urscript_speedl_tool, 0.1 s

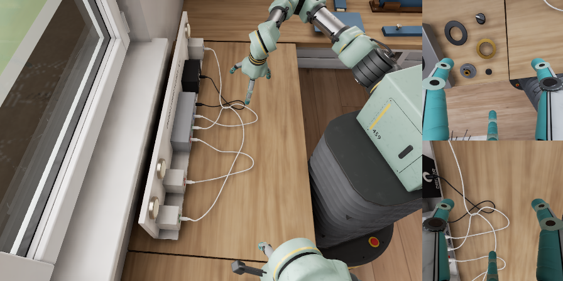R 113 825 748, -9 98 19, 78 19 -60, 142, tips 0 -82 147, 71 41 147, -71 41 147. L 114 699 47, 0 100 0, -29 0 96, 142, tips 0 82 147, 71 -41 147, -71 -41 147. Base. Camera 1690, -4 86 51, 100 4 0

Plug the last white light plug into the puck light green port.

halt
